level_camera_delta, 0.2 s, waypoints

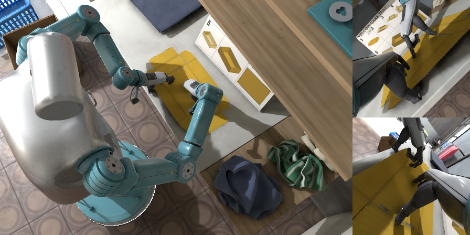R 0 1345 604, 1 100 1, -53 0 85, 76, tips 14 -16 120, 16 107 123, 6 44 74. L -123 1348 649, 19 98 7, -90 20 -38, 36, tips 15 -12 111, 15 -81 112, 6 -44 74. Base. Camera 2155, -5 93 35, 100 5 0

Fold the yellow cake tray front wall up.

R497512495495498499498t500500500i506500500m500500501 L502496502500500500499t500500501i501500500m500500500 B500500500
